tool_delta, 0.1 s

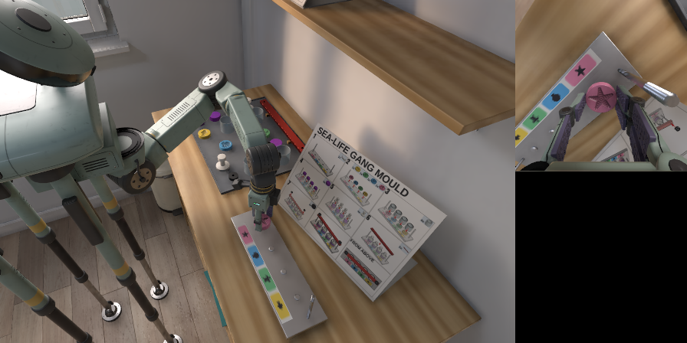R 8 784 567, 0 100 1, 35 -1 94, 49. Base. Camera 853, -1 72 70, 100 1 0

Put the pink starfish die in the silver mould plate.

R502496515501500500494 B500500500
